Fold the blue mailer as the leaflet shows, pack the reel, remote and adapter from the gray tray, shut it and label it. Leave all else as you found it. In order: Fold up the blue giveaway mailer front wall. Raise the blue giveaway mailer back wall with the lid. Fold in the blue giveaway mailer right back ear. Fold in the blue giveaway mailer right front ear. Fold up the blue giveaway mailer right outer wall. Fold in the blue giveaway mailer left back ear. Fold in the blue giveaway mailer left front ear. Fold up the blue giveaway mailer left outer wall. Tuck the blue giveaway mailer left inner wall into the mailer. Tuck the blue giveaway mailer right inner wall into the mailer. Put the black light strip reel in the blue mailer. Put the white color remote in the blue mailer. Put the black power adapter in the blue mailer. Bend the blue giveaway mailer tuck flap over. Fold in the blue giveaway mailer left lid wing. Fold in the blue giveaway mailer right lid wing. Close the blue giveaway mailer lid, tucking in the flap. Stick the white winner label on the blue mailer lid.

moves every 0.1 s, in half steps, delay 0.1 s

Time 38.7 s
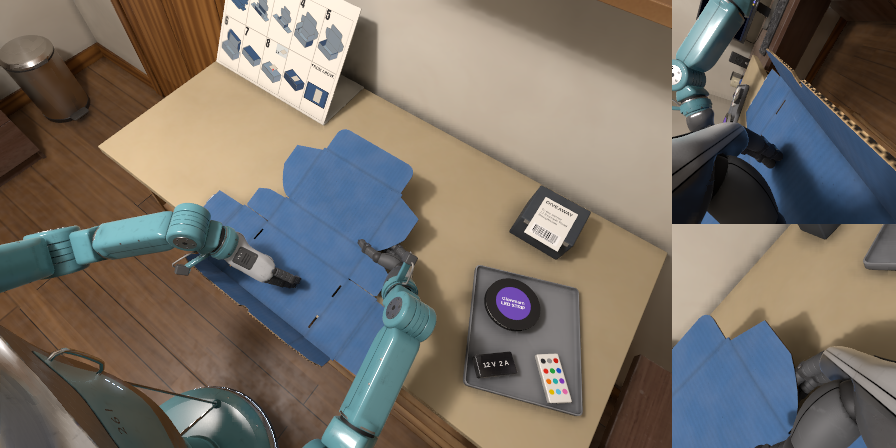C560 R520689344437525574569561539054t515513624i521583626m504580625e495675237 L465704336523592530415503553096t513513622i519394624m504394625e366675334

R487464474523476487500i500495500 Lt504498501i504500500
R486470473524476489500
R482474468526476487500i500493499 Li504500500
R479478463524476486500 Lt505498501i505501500
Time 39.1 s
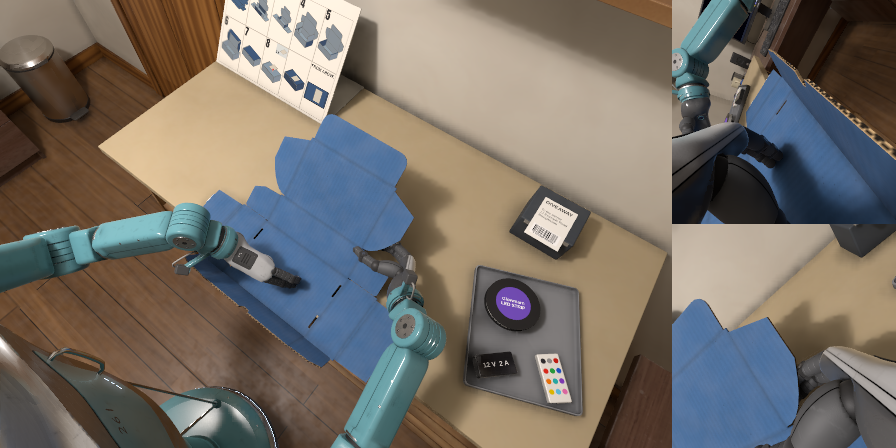C560 R516680337426518565565543562054t515513624i521583626m504581625e496676231 L465704336523592530415504553096t513513623i520394624m504394625e366675334

R472480458525482483500i501493499 L498528504i505503501
R467484452526490482500 Li505505502
R462490449526494482500 Lt505497501i504507503
R462494449526494482500 Li504508503
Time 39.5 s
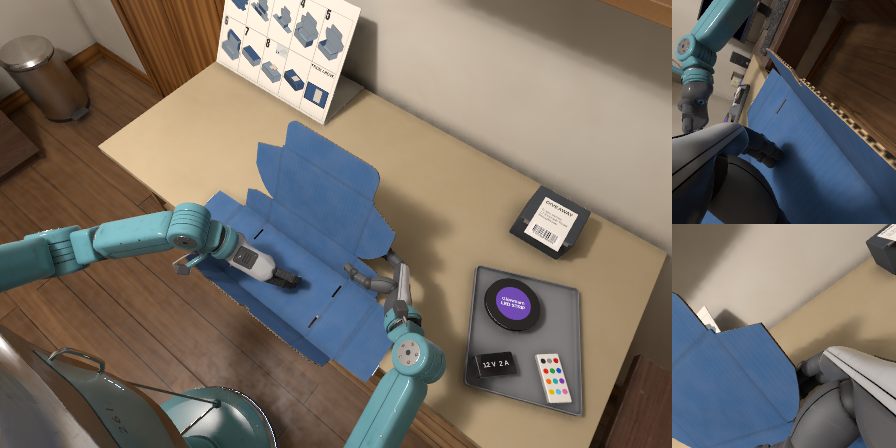C560 R510677328423517561564525573053t515513624i522580625m504581625e491681221 L465704336523592530415504553096t514513623i521394624m504393625e366675334

R463500450523492481500i500496500m500499500 Li504510502
R461508451522494483500 Lt506496502i503510503
R463516453522494485500i499498500m500498500 Lt506495502i503511503
R464522455522494485500i499500500 Lt506494502i503512503
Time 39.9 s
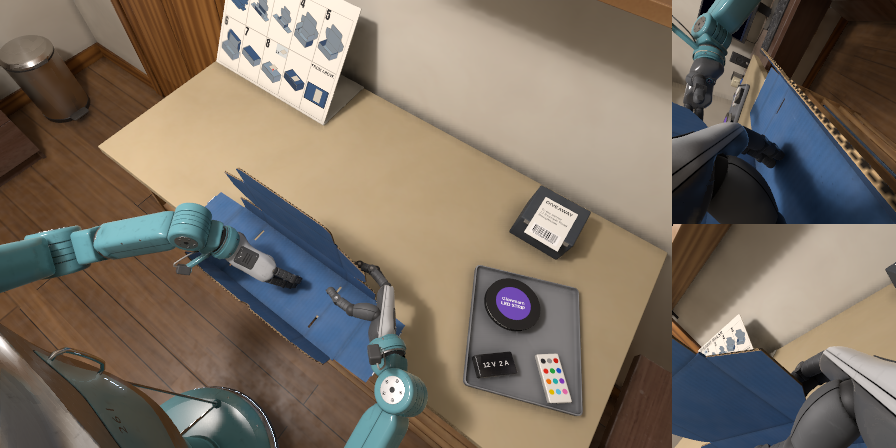C560 R501678316423517561562500578052t515513624i522577625m504582625e482686210 L465704336523592530415504553096t514514622i521396625m504393625e366675334

R475520469516496488500i499501501m500497500 Li503513503
R489510486i500503501
Ri500503500m500496500 Lt506493502i503514503
hold
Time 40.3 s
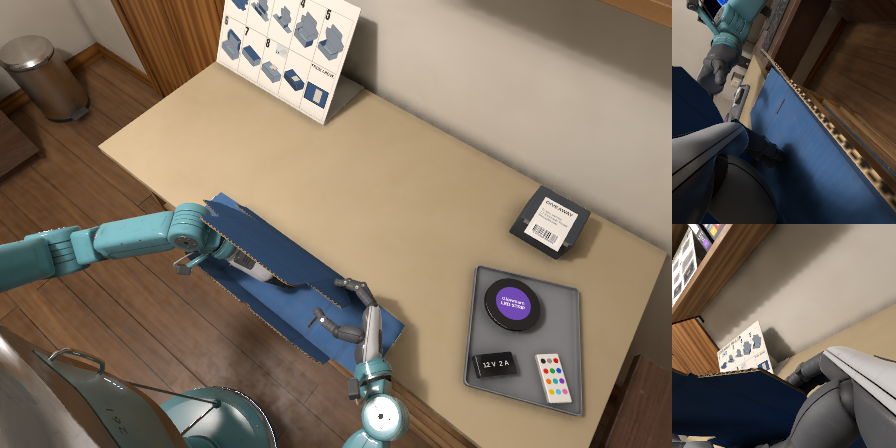C560 R498680312423517561561491579053t515513624i521579626m504582626e477687207 L466704336523592530416504553096t514515622i521396625m504393625e366675334

Rm500496499 Lt506492503
Rm500496499 L492526503t506491503
Rm500496499 Lt506490503
R505500506497500502500 Lt507490503
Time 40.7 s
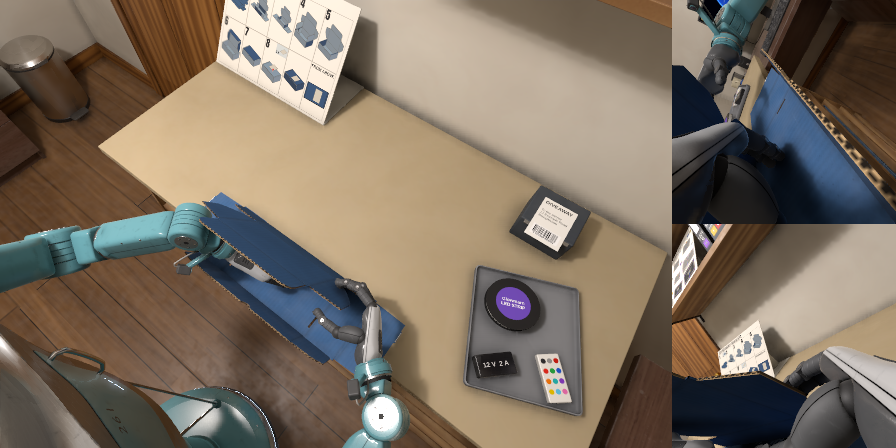C560 R498680312423517561561491579053t515513624i521580625m504581625e477687207 L465704336523592530415504553096t514514622i521396624m504393625e366675334

R522488531487500510500 Lt507490503
R540478557478502517500 Lt507490503
R549480568473506521500m500498500 Lt507489503
R548492567472508522500
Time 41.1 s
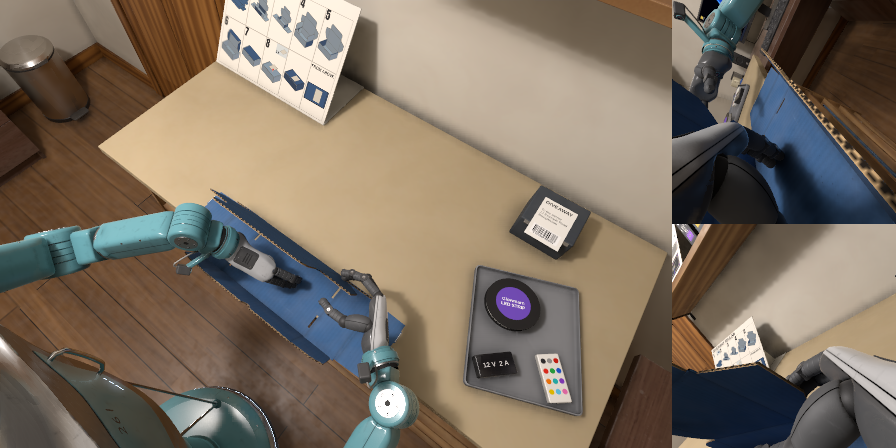C560 R503677320422517560561505579052t515513624i521580625m504578625e487684215 L465704336523592531415504553096t515514622i521396624m504393625e366675334

R544502565472508522500m500499500
R541510562472508522500m501500500 Lt507490502
R537516553471512521500m500501500 Lt507491502
R531522542472516520500
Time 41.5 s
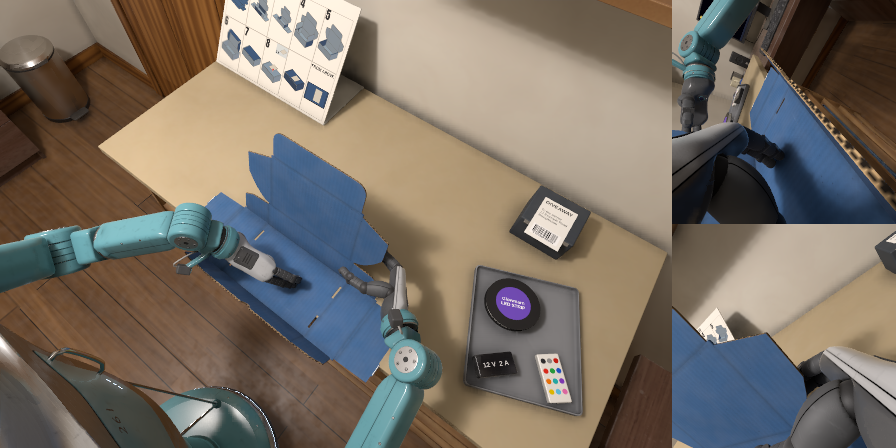C560 R512678332422516561562531572051t515513624i521580625m505578625e496678227 L465704336523592531415503553096t515514622i521395624m504393625e366675334

R526534530474520516500m500501500 Lt507493502
R522546518474522513500m500501500 Lt507494501
R514552499471522508500 Lt507495501
R505552478470520504500m500501500
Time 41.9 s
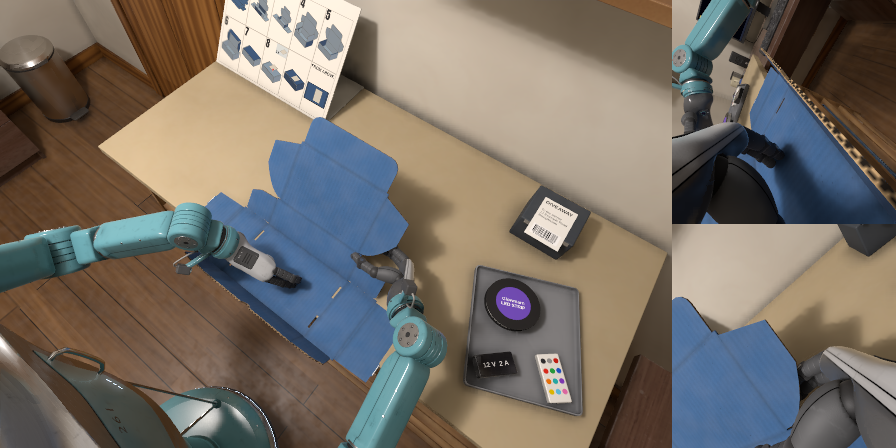C560 R517685338429520568567551555052t515513624i521580625m504579625e496676230 L465704337523592531415503553096t515513622i521395624m504393625e366675334

R501550456469516499500
R497544441471512495500
R489516445487504493500
R482488455507494492500
